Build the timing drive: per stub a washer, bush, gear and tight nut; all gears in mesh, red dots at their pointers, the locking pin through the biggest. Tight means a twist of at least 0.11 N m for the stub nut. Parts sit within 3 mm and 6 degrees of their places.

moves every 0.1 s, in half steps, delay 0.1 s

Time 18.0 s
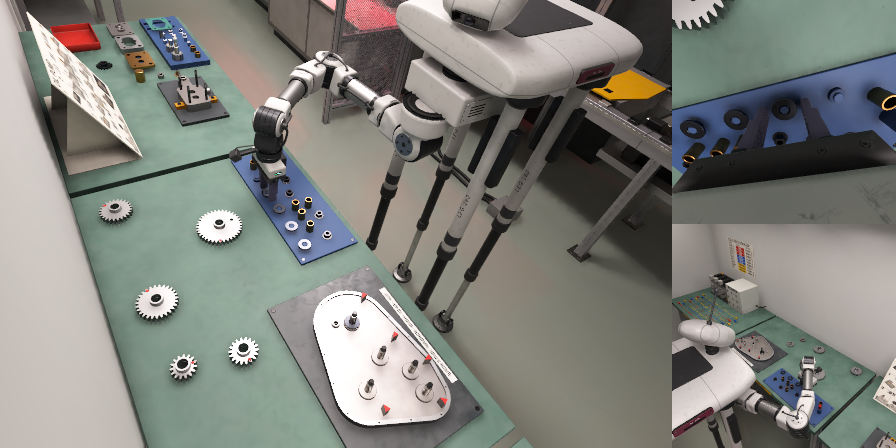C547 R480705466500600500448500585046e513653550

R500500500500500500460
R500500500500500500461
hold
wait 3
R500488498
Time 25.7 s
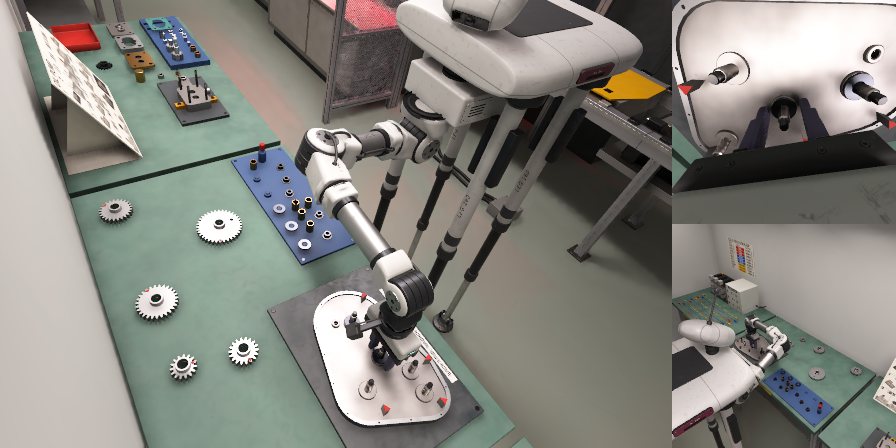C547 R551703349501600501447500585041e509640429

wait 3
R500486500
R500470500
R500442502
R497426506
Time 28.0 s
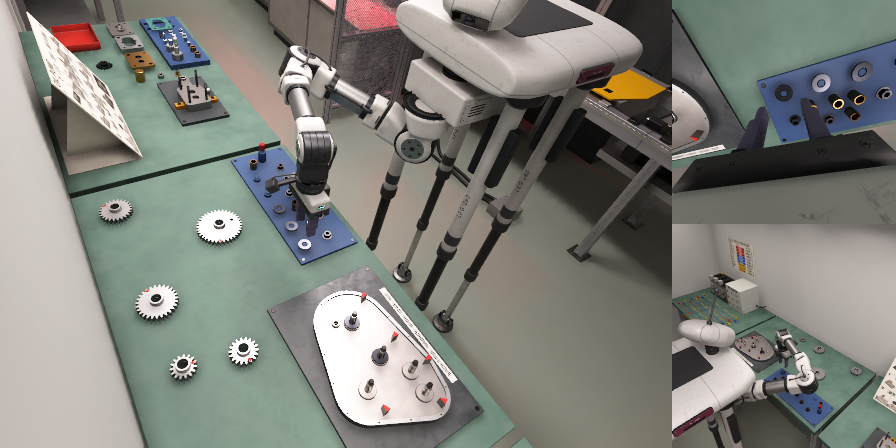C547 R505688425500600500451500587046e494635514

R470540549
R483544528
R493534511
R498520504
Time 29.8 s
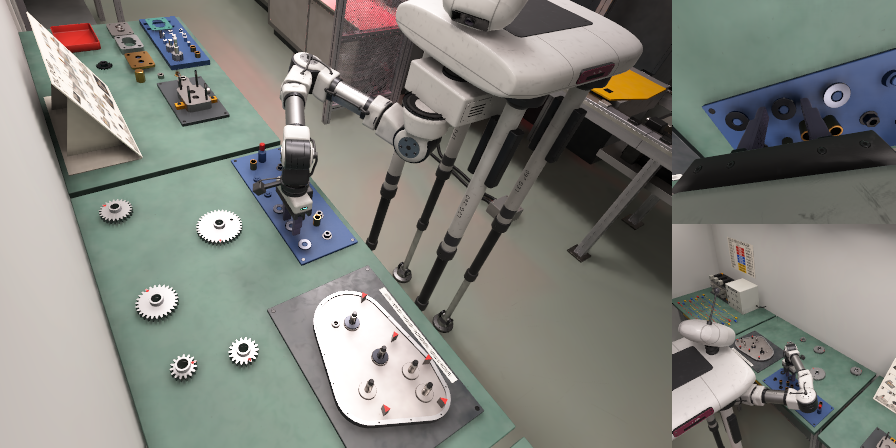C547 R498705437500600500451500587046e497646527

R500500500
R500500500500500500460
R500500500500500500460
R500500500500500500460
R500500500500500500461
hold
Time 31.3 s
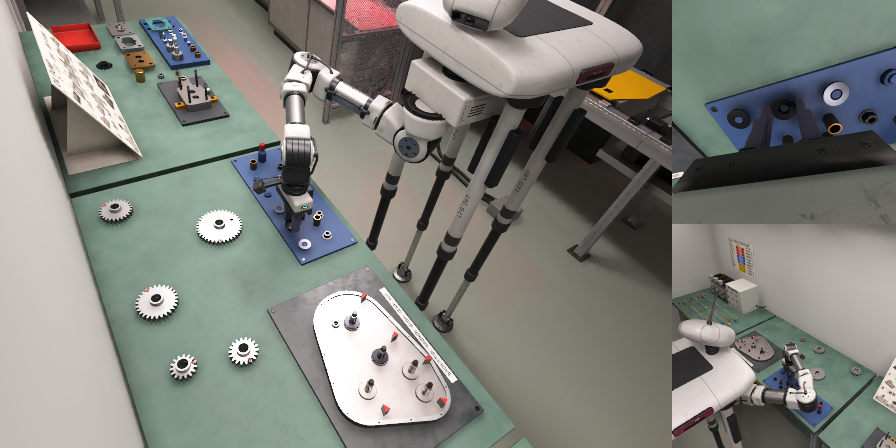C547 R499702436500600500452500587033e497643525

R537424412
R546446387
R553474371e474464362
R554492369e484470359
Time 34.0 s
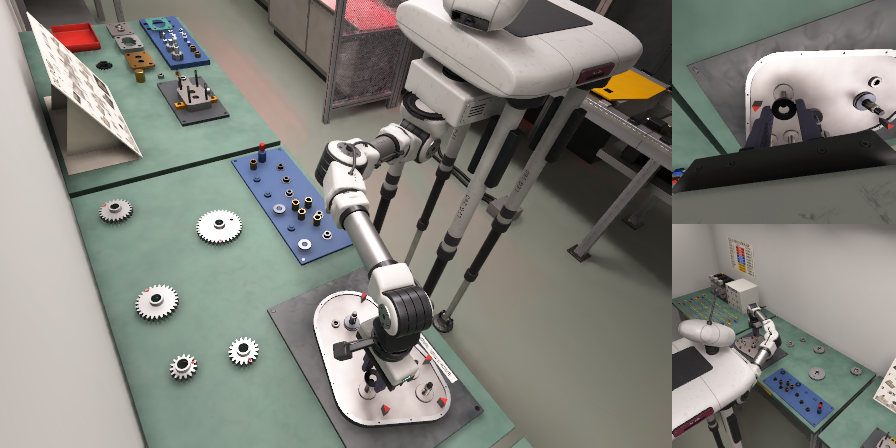C547 R543690331500600500451500587033e520638419

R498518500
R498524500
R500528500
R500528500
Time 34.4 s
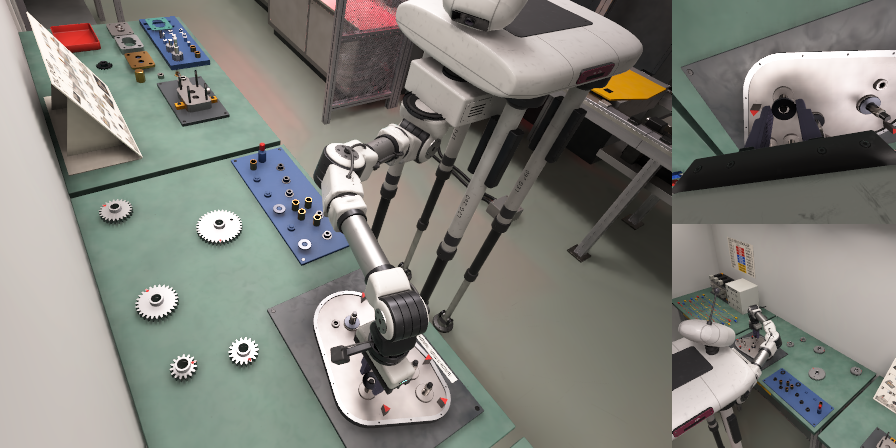C547 R543695331501600500451501587033e519641419

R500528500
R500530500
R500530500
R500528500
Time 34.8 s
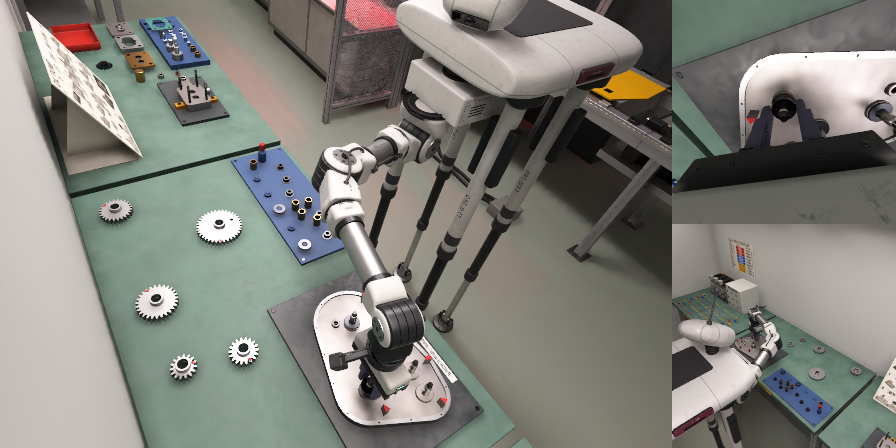C547 R543701331501600500451501587033e519643419

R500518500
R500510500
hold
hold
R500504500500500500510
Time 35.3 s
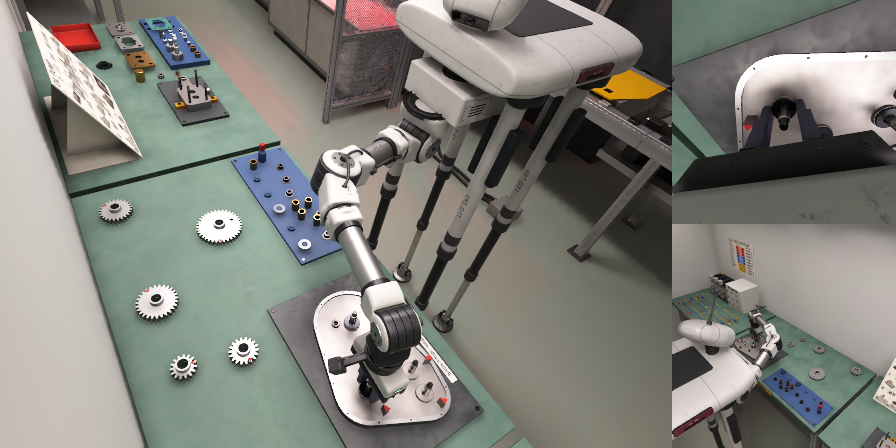C547 R543703331501600500451501587033e518645419

R500502500500500500508
hold
hold
hold
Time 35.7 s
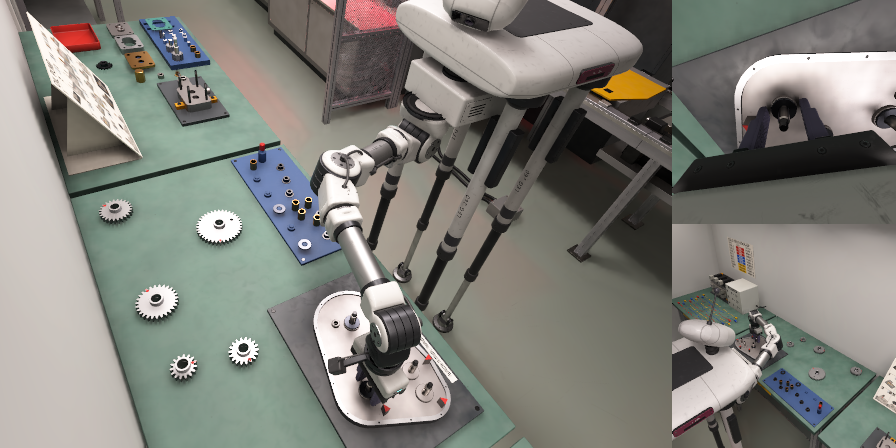C547 R543703331501600500451501587041e518645419

hold
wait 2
R500488500
R500472500
R500444500
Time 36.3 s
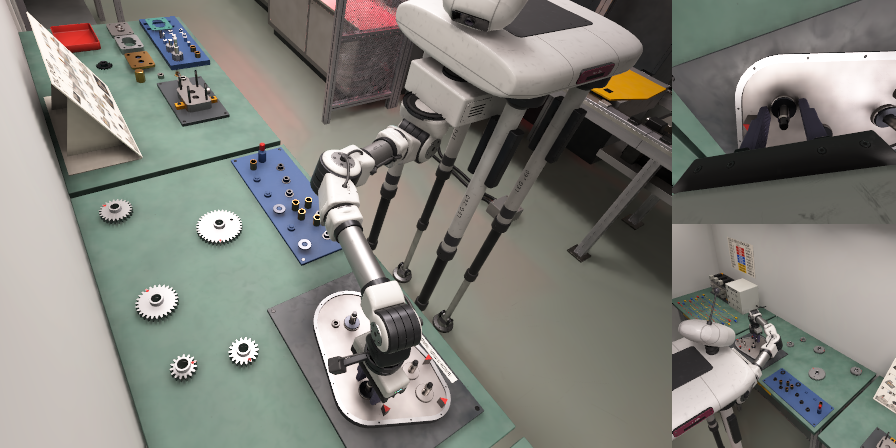C547 R543701331501600500451501587041e519643419

R497426506
R491436525
R480460550
R466486583
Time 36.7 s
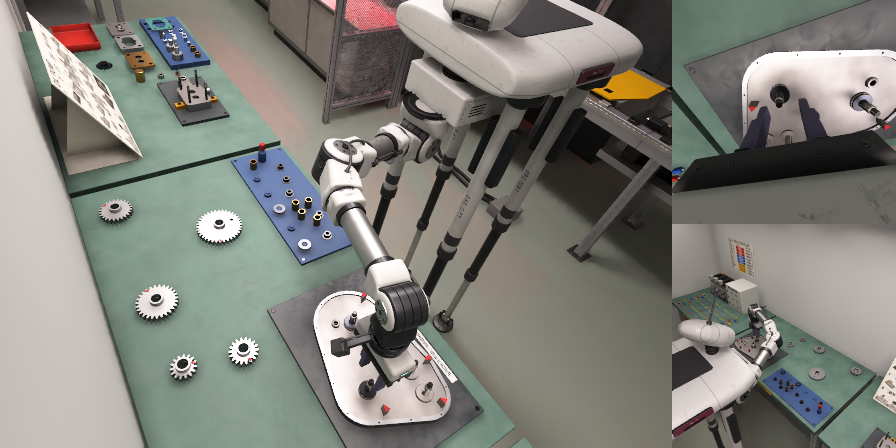C547 R541689336501600500451501587041e516637423

R457494608e424474600
R451500625
R450500631502500500505
R450502631
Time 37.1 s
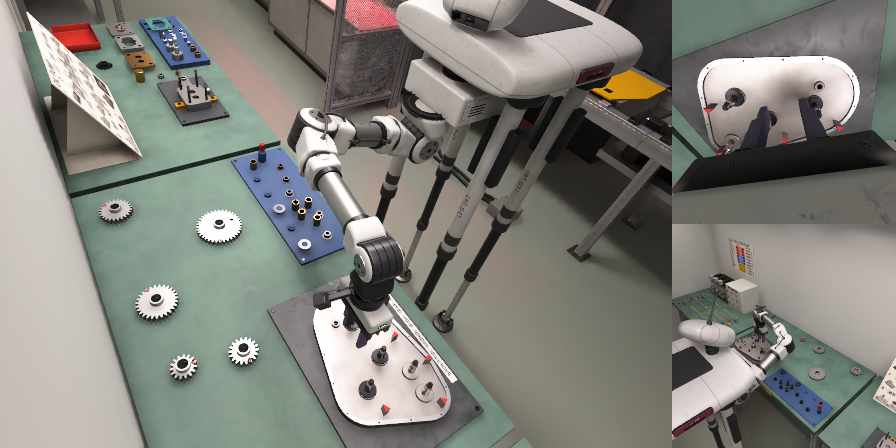C547 R532688359500600499451501587041e501633445

R450500631
R448500631
R448500631
R448500631
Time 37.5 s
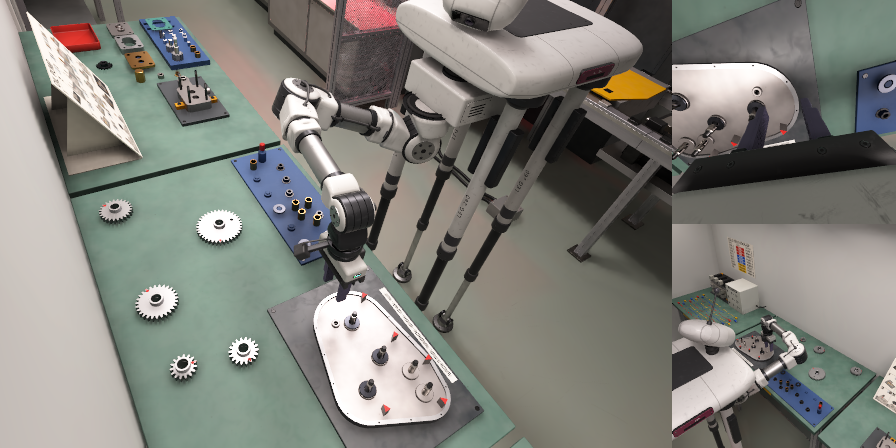C547 R522688385500600499451501587046e492631471

R450500631
R453502627
R456506620
R462516600
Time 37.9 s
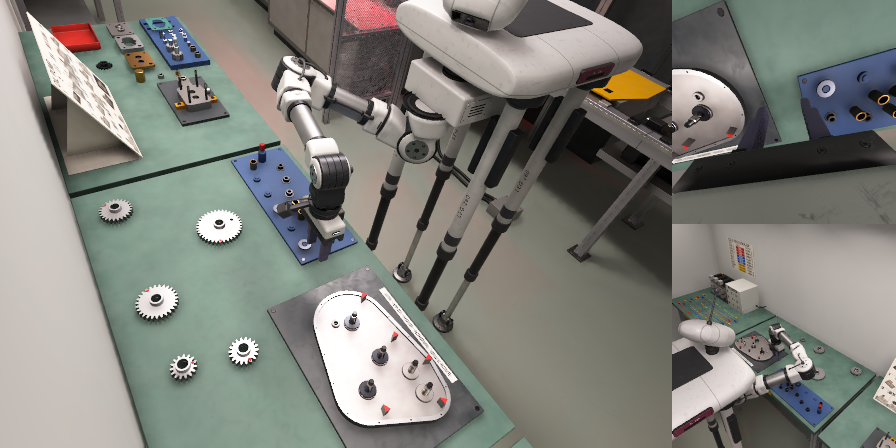C547 R513688407500600499451501587046e491632492

R469528579
R480540550
R489542529
R495532511502500500500
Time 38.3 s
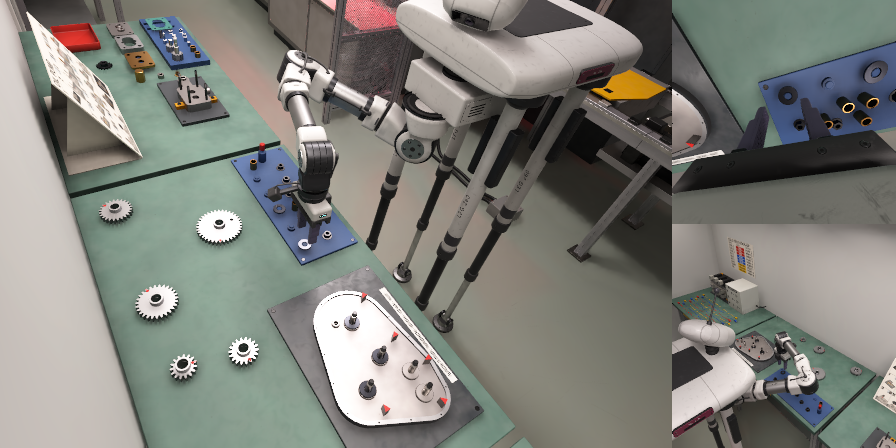C547 R508695422500600499451500587046e493638511

R498518502
R500508498
hold
hold
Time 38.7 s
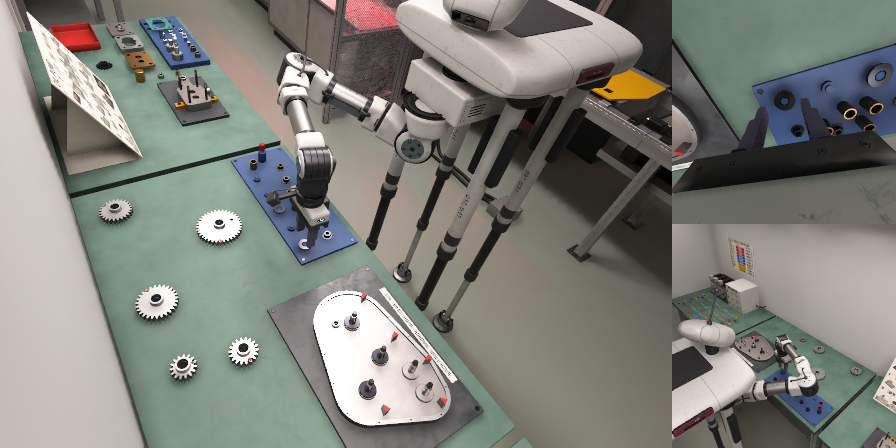C547 R508698422500600500451500587046e492639511

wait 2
R500506502
R502514502
R502528502500500498500
R502536502
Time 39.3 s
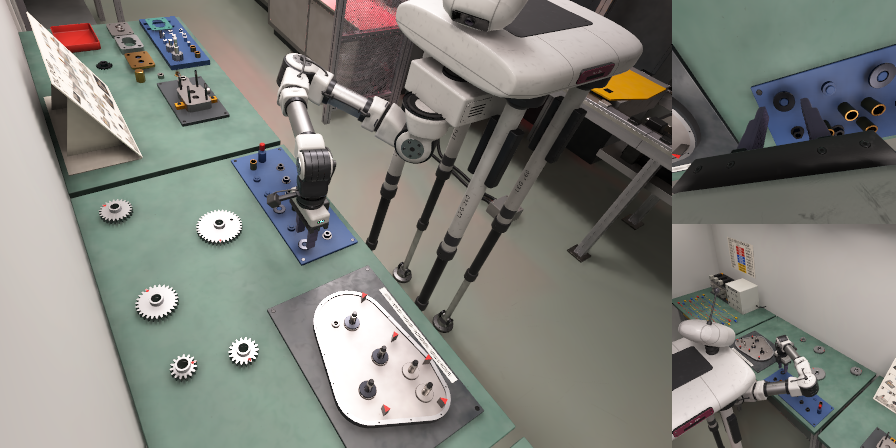C547 R508700422500600500451500587046e492640511

R500534500
R500522500
R500510500
hold
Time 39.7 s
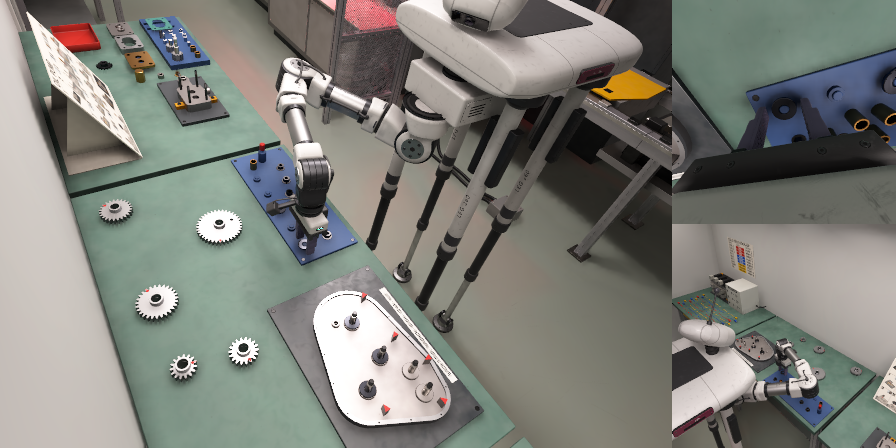C547 R508705422501600500451500587046e491643511

hold
R500500500500500500460
R500500500500500500460
R500500500500500500460
hold
R500500500500500500466
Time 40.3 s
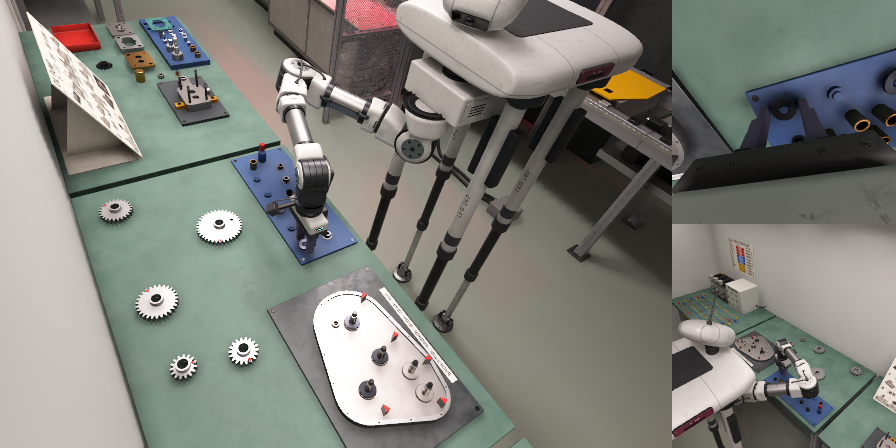C547 R508706422501600500451500587033e491643511

hold
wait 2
R500488498
R505470495
R517440476
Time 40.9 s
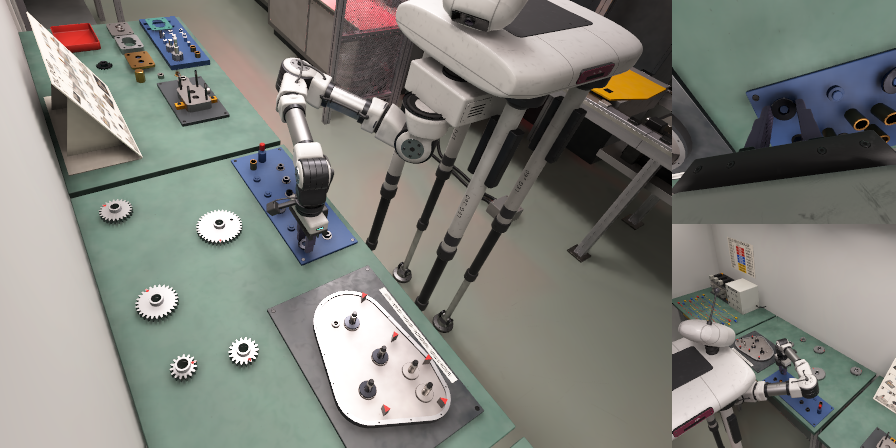C547 R508703422501600500451500587033e492641511

R534420454
R553426424
R570448402e498454383
R580474389500498500500
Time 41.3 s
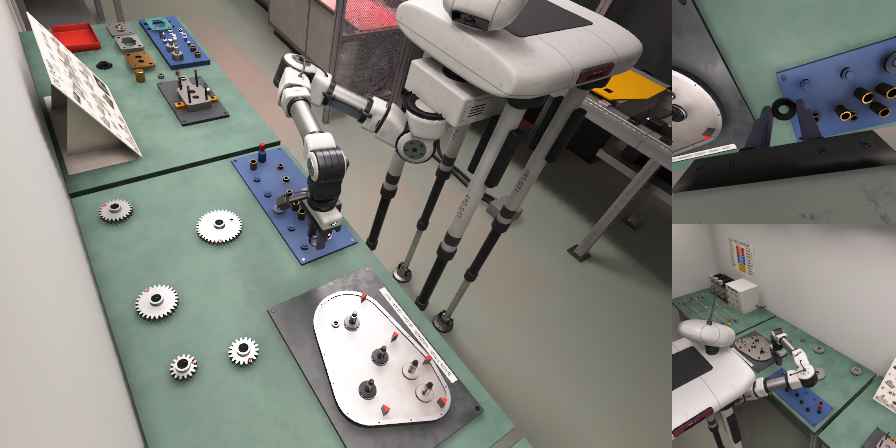C547 R518690409501600500451500587033e491633495

R584490385
R584498385e507512358
R584502385e515524357
R582502387498498502500e528520362
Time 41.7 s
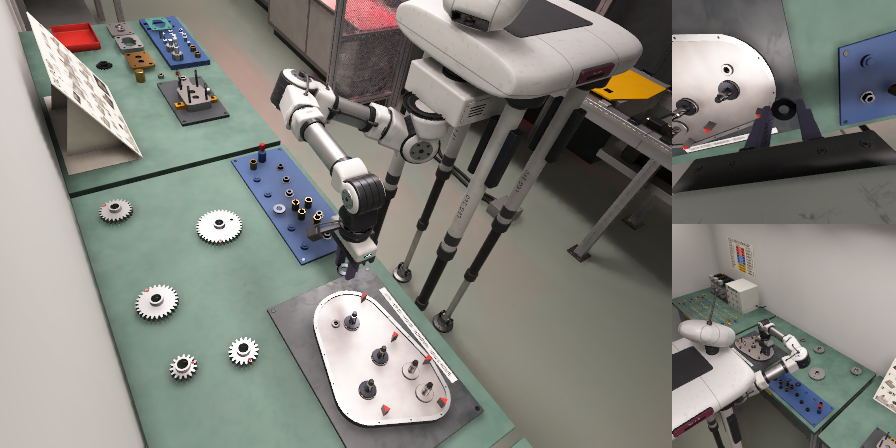C547 R534688386501600501450500587033e493633466

R582502387e546504368
R582500387
R582500387
R577500390
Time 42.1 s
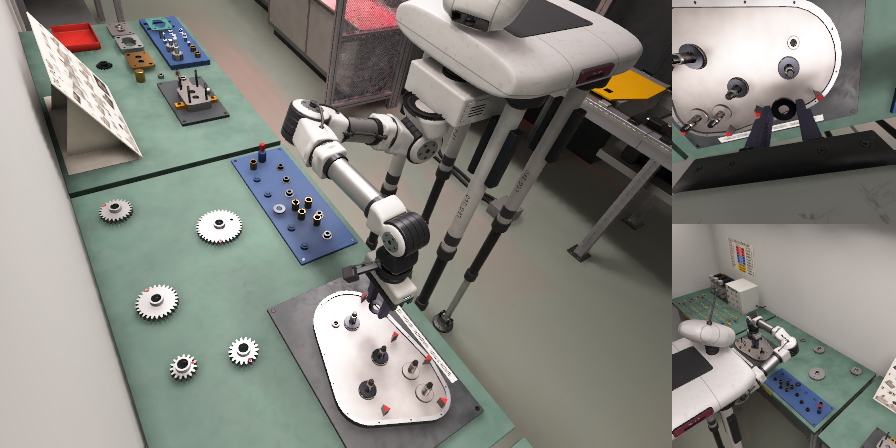C547 R551688363500600501449499586033e504633440

R572502398
R561504412498498500500
R548508433
R529510455
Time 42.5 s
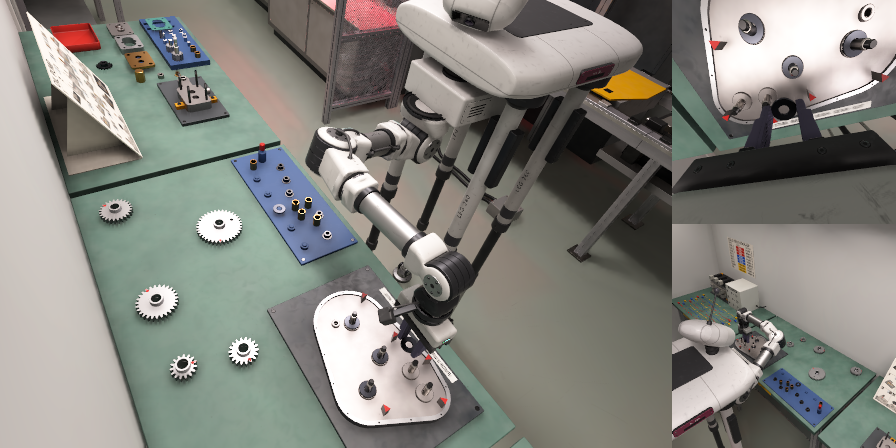C547 R564689346500600501449499586033e517635423

R515510476
R503508490
R500504498
hold
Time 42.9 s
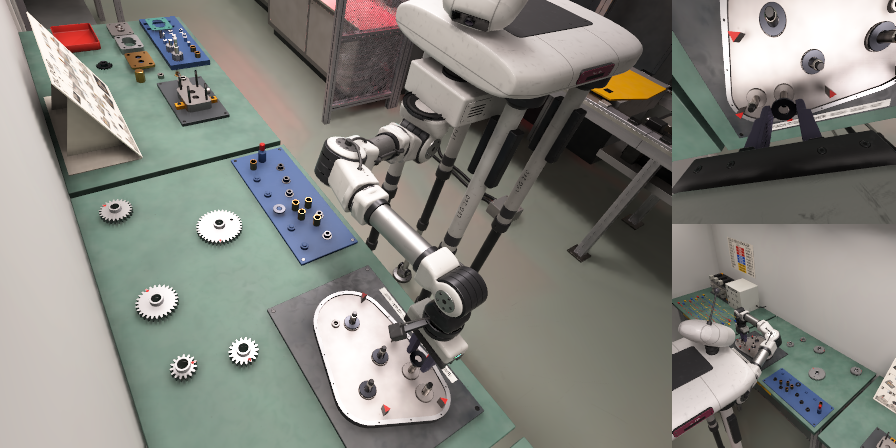C547 R566690343500600500449500586033e520637420

hold
R498500500
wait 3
R500504500
R500508500500500498500
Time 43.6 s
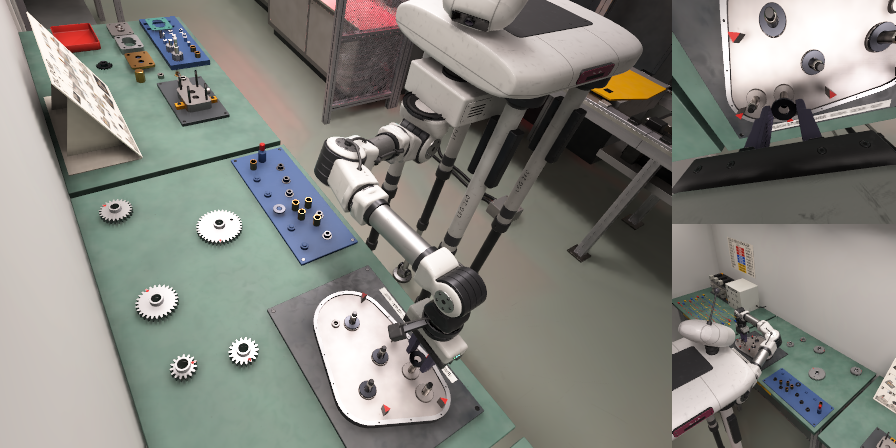C547 R566691343500600500449500586033e520637420

R500518500
R498524500
R498528500
R500528500
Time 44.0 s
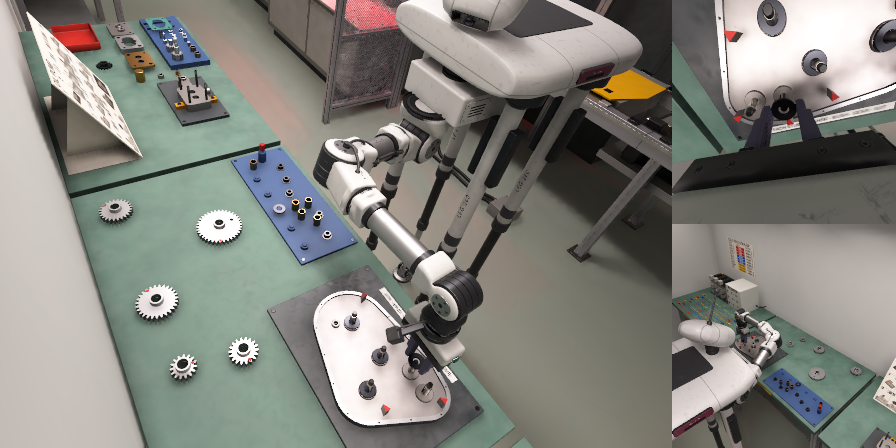C547 R566694343501600501448500586033e519638420

R500528500
R500530500
R500530500
R500526500
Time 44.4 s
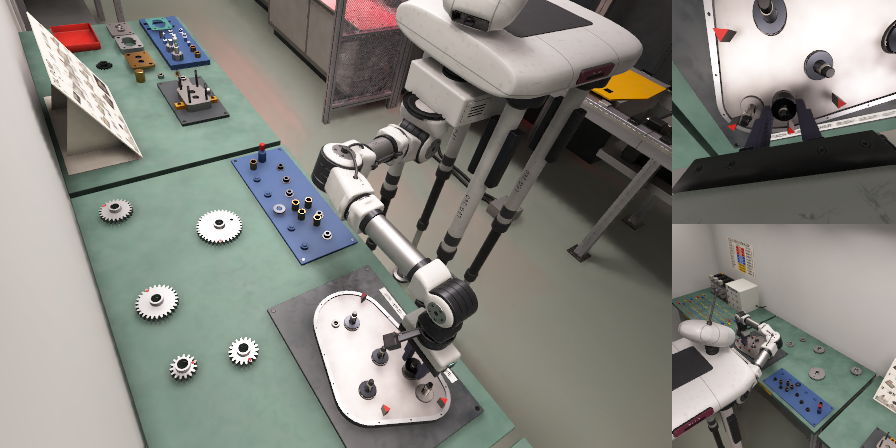C547 R566699343501600501449500586033e518641420

R498518500
R498510500
R498506500
hold
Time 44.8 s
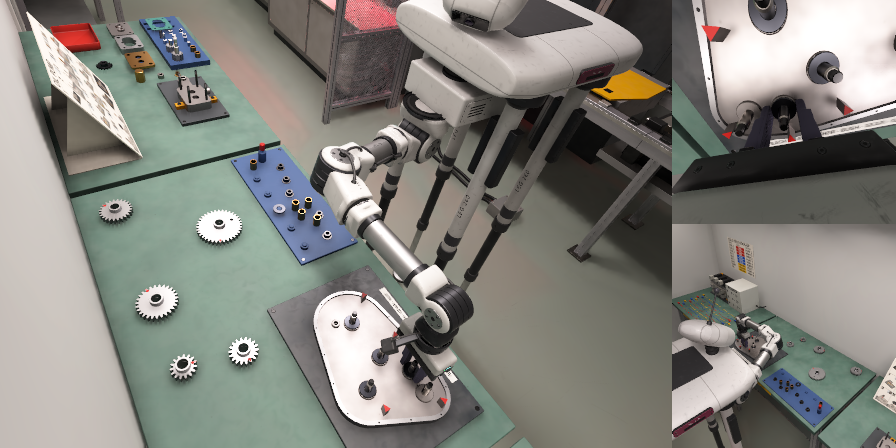C547 R566703343501600500449501586033e518643419

hold
R500500500
hold
hold
hold
R500502500500500500510
R498504500500500500508
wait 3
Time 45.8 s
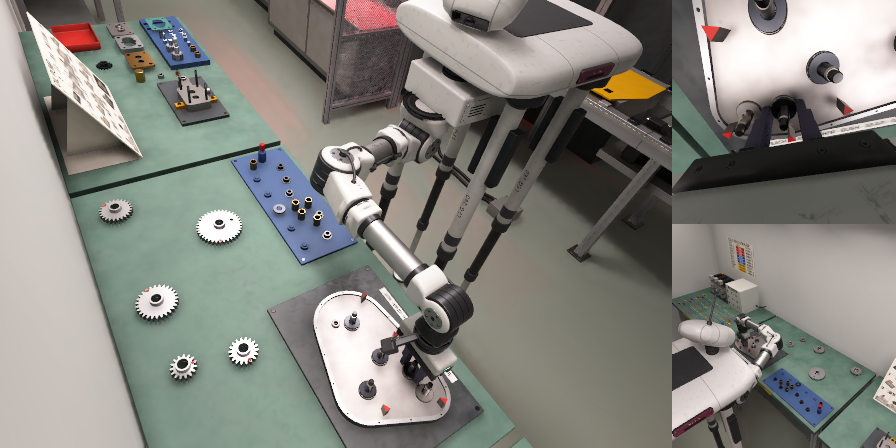C547 R566703343501600500449501586040e518643419

hold
hold
hold
R500486500
R500470500
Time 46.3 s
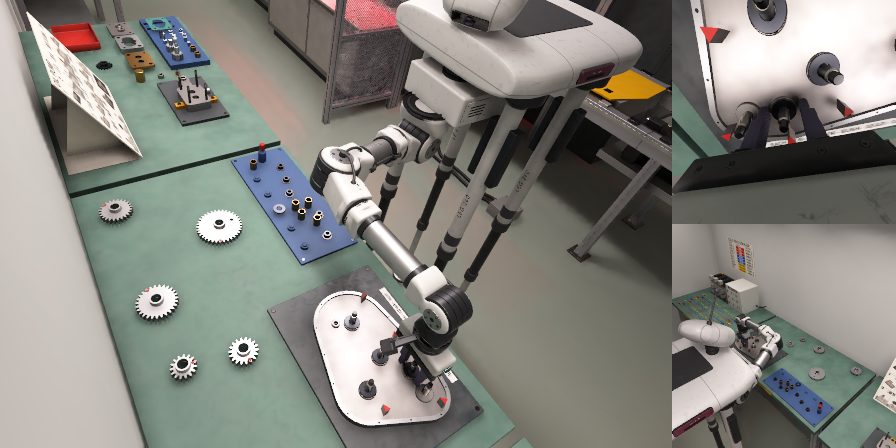C547 R566703343501600500449500586041e518643419

R500442502
R497424506
R483434526500498500500
R464462550500494500500
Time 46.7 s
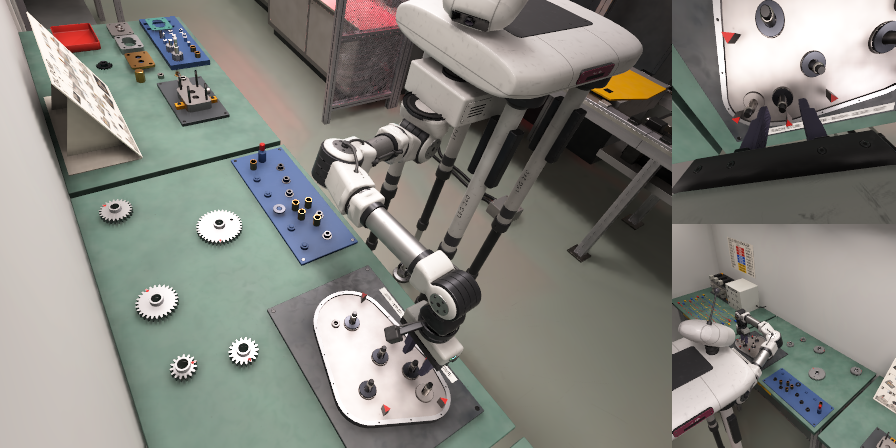C547 R565691343501600500448501586041e518638420

R442488582500492500500
R428496602500490500500
R418500617502488500500
R417500619502488500505
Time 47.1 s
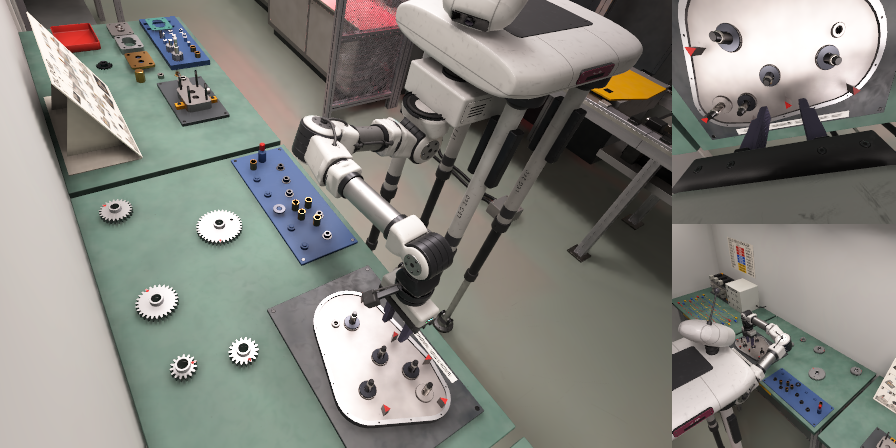C547 R553688360501600499443501582041e507635434

R417500619502488500500
R417500621502488500500
R415500621502488500500
R415500621502488500500
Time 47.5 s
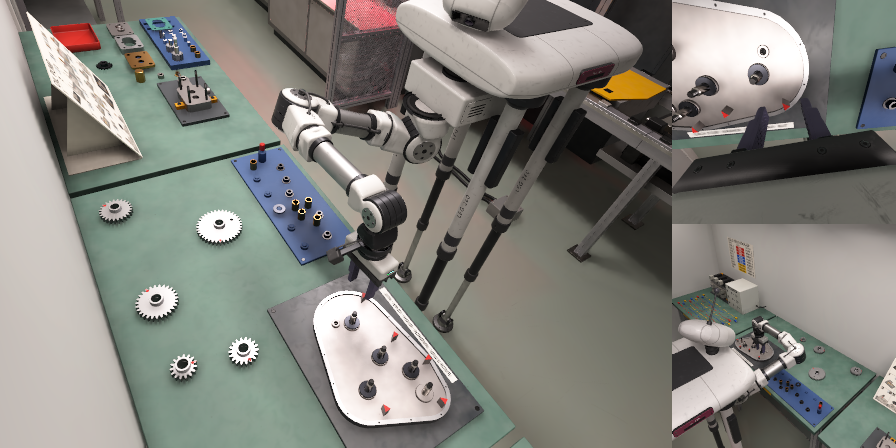C547 R537688384500600499437501577046e494635460

R416500619502488498500
R415500621502488498500
R415502621502488500500
R417502621502488500500
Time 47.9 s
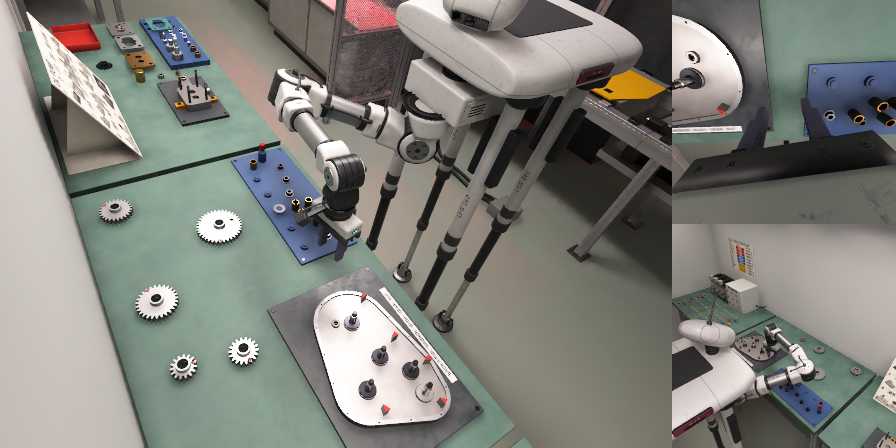C547 R520688408501600500431501572046e489639489

R417500621502486500500
R415500621500486500500e536526635
R416502617500488500500e551502631
R422504612502490500500e555496613
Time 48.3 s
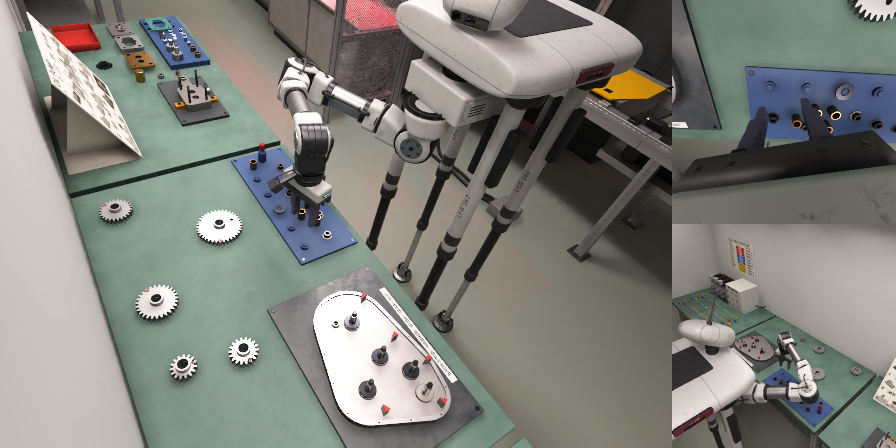C547 R503688432500600499424501565046e493645517

R434514595502492500500e548508588
R447528576502492500500e536528569
R464540550
R481542528
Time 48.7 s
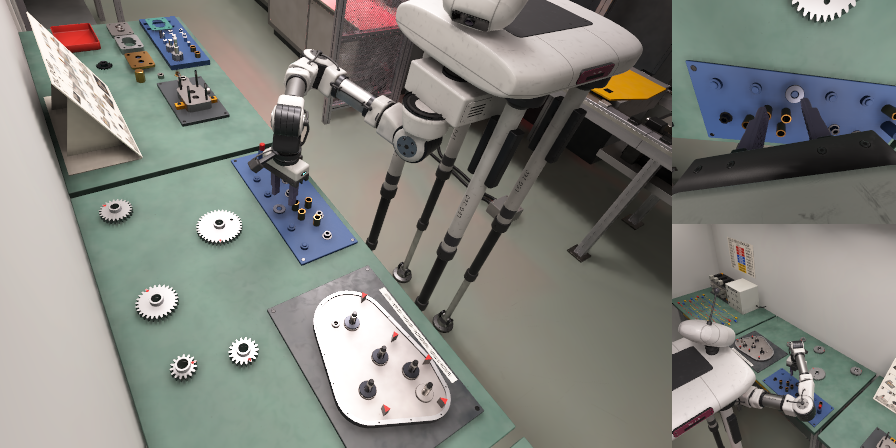C547 R490693450500600500420500561046e504648538

R493534511
R498520504
R500510500500498500500
hold
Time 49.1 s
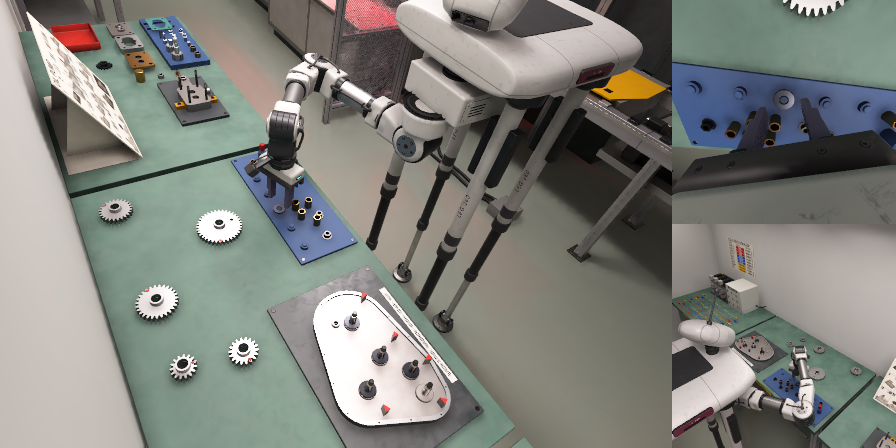C547 R489698452500600500420500560046e504651540

hold
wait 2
R500506500
R500512500
R500526500
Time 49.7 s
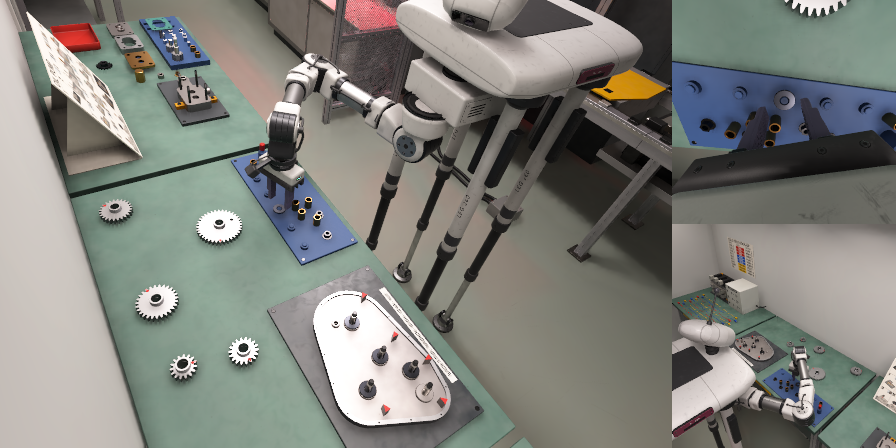C547 R489699451500600500420500560046e504652540

R500536500
R500532500
R500520500
hold
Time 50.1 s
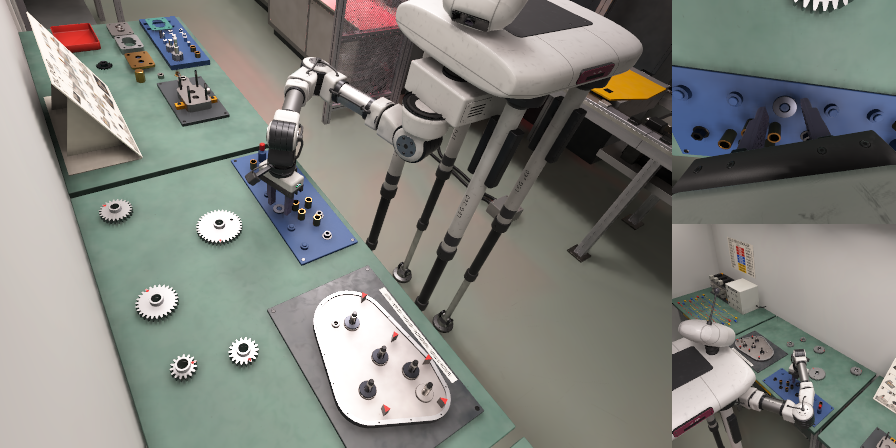C547 R489704451500600500420500560046e504654540

R500504500
hold
R500500500500500500460
R500500500500500500460
R500500500500500500460
hold
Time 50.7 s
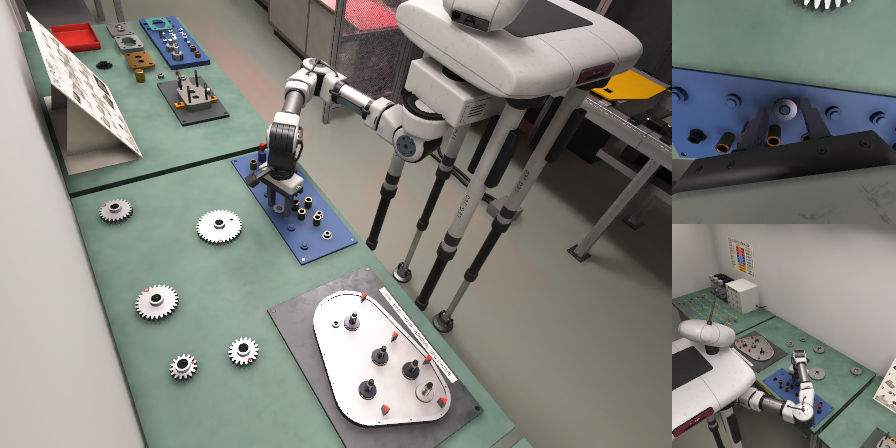C547 R489705451500600500420500560046e504655540

hold
R500500500500500500465
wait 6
R500488500
R503470494
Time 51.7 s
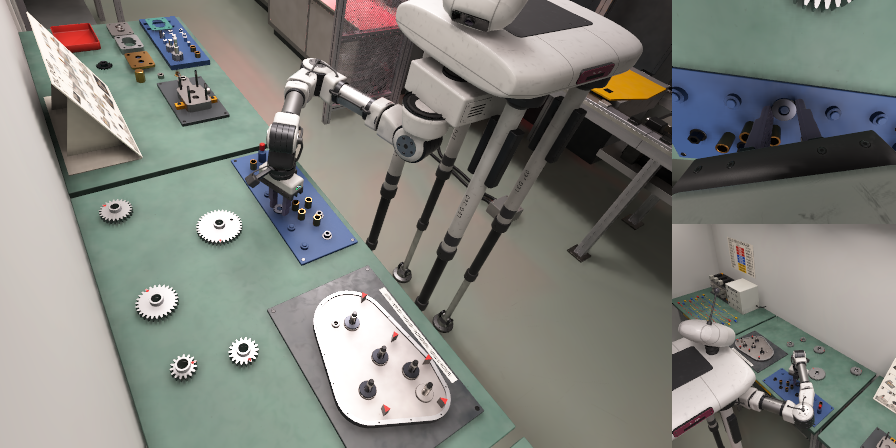C547 R489705451500600500420500560032e504655540

R515438474498496500500
R534418448500492500500
R554424418500486500500
R571448396500480500500
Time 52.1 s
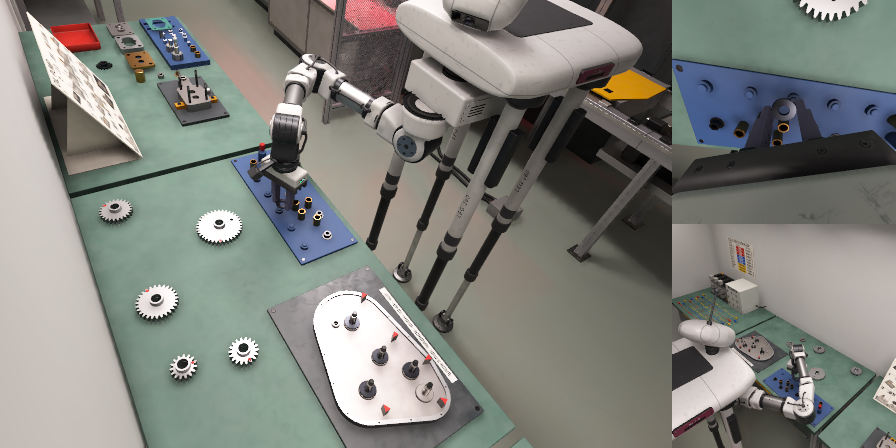C547 R494693445500600500418500557032e500646532

R578474382500478500500
R583490381500478500500
R583500381500478500500
R581502381498478500500
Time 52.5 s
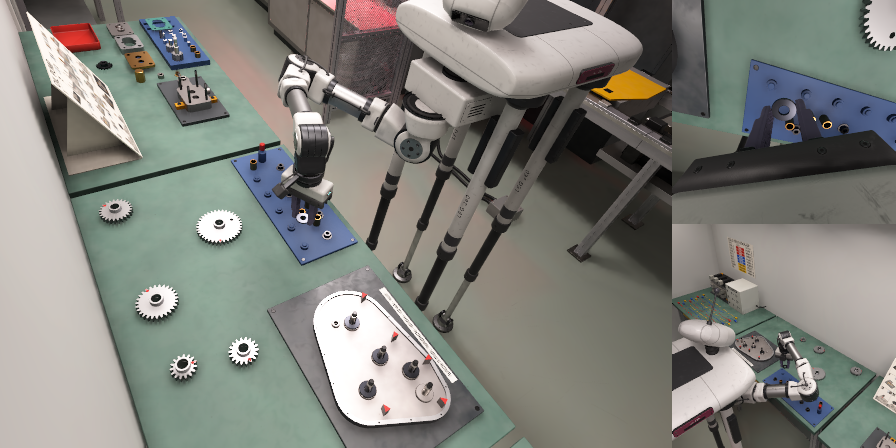C547 R507688425500600500411500546032e492641513

R581500381498478500500
R581500381498478500500
R581500381498478500500
R581500381498478500500e523486358
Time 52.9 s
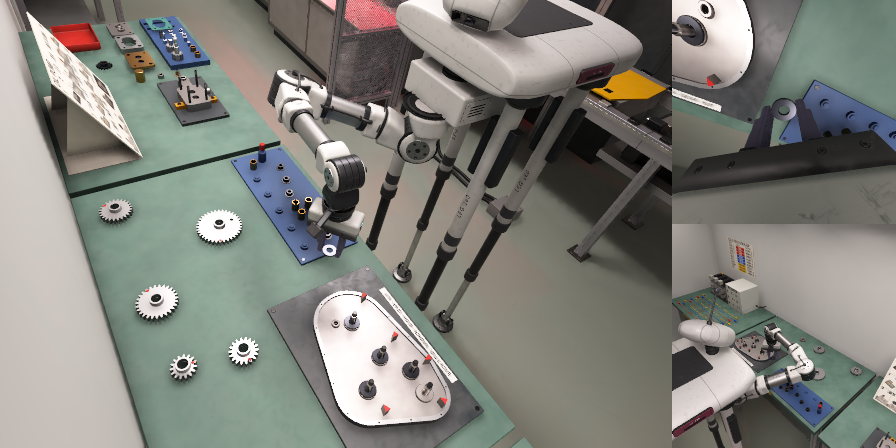C547 R526688398500600500405500530032e489638477

R581500381498478500500
R581500381500478502500
R579500380500478502500
R579502380498478502500
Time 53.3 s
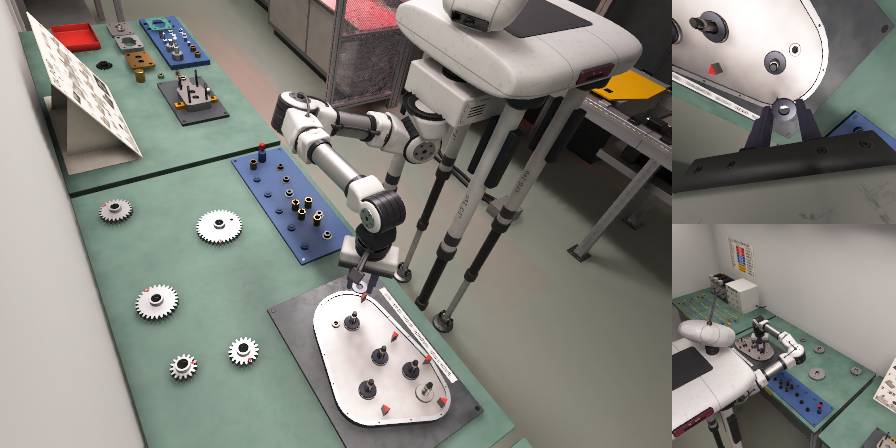C547 R540688378500600500401500517032e495637455

R579502380498480500500
R578500382498480500500
R576500384498480500500
R573502390498480500500
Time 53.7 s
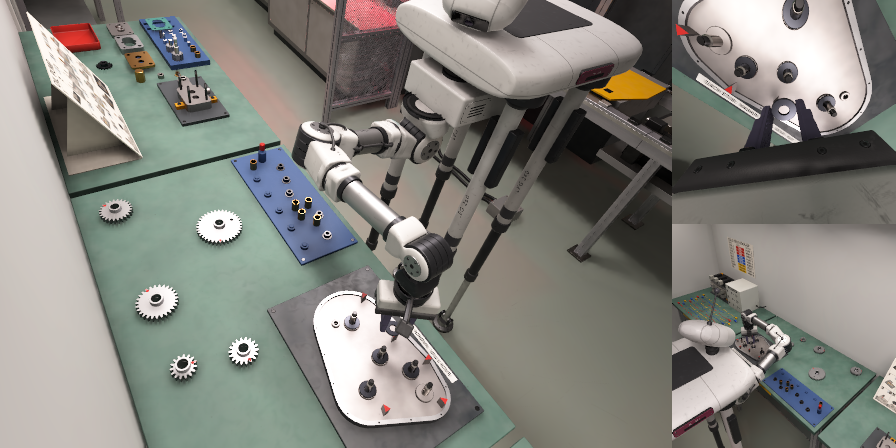C547 R556688354500600501400500502032e509638430

R561504407498482500500
R547508427498486502500
R528510453498490502500
R513512471
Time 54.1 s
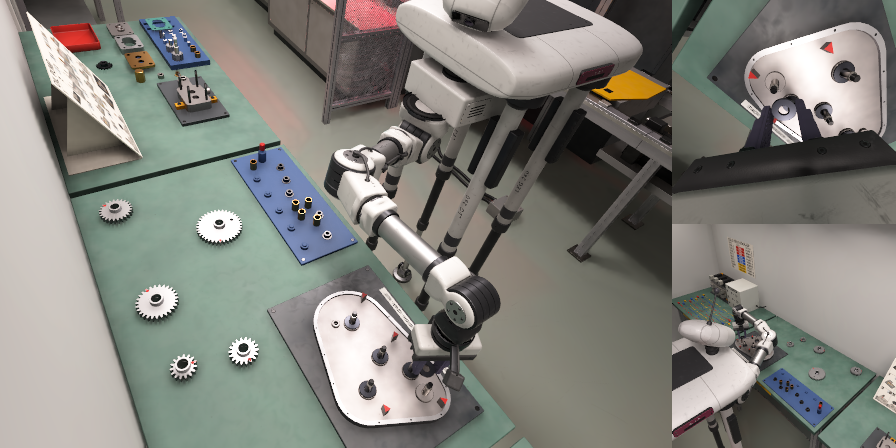C547 R571689334500600500401500489032e529641412

R504508486
hold
R498502500
hold
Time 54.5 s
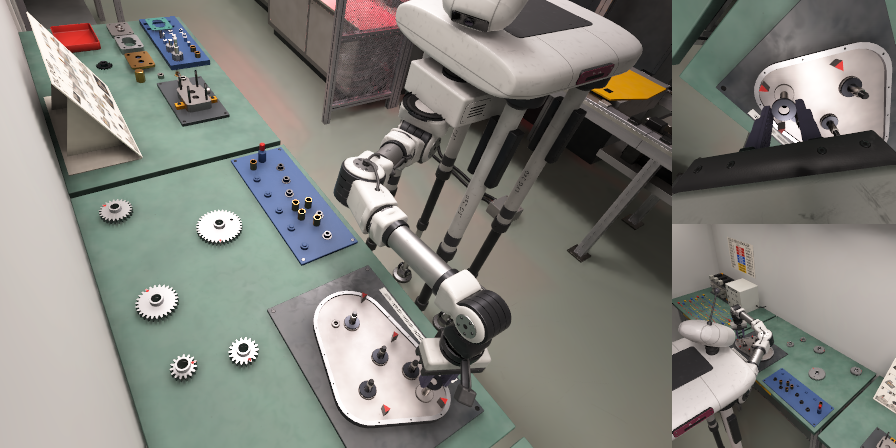C547 R572690331500600500401500488032e530641411

hold
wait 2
R498504500500500498500
R498508502500500496500
R498514502
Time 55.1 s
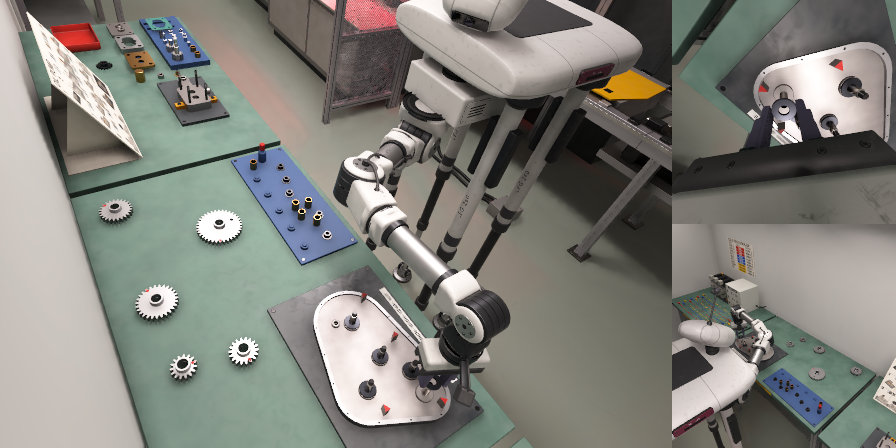C547 R571691331500600500401500488032e529642411

R500520500
R500524500
R500524500
R500522500
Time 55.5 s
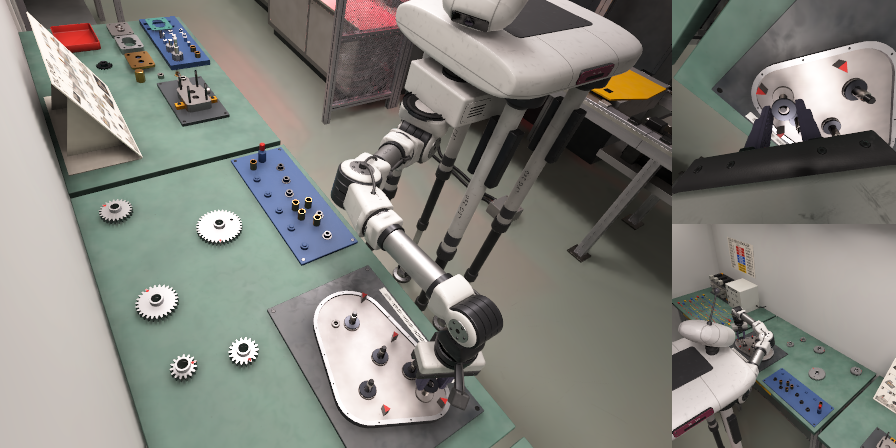C547 R571694332501600500401501488032e529644411

R500524500
R498526500
R498526500
R498522500
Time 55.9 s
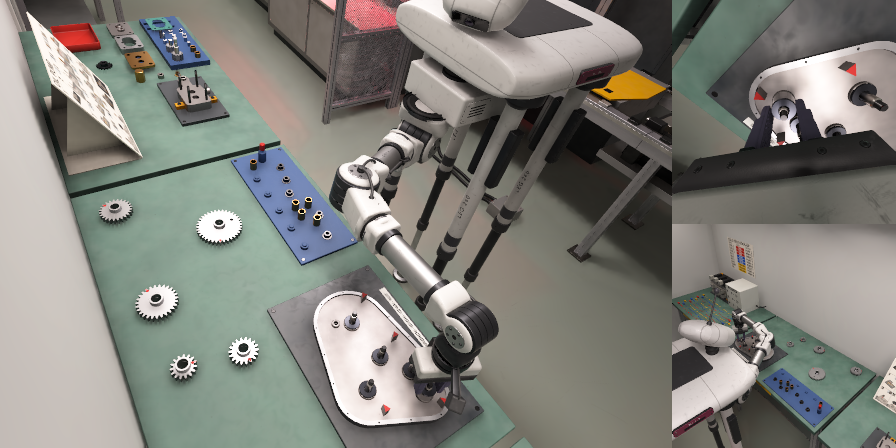C547 R571699331502600500401502488032e528646411

R498522500
R498518500
hold
R498506500
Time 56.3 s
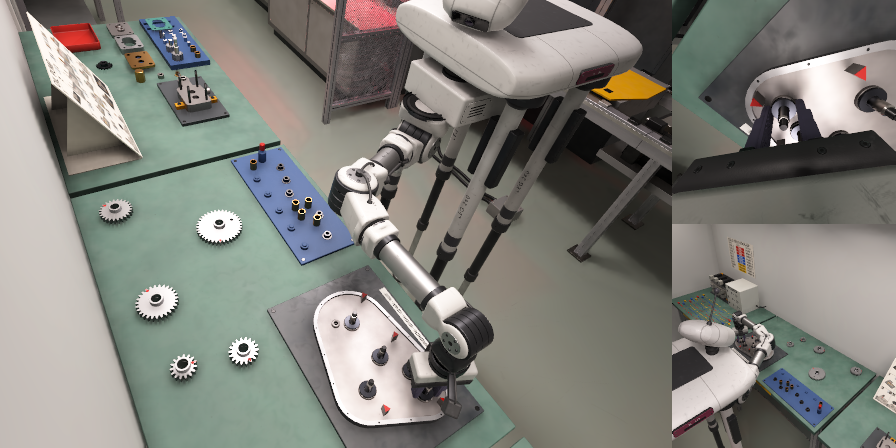C547 R572703331502600500401502488032e528648411

hold
hold
R498500500
R498496500
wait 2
R498496500
hold
